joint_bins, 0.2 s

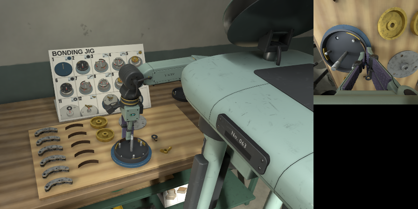R joints 38 104 -80 130 -74 88 7, 540 177 59, 1 1 -100, 100 -6 1, 2. Torso joints 612. Base. Camera -271 462 726, 77 -37 -52, -39 -92 8

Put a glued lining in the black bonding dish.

128 128 128 128 128 128 128 0 128 128 128 128
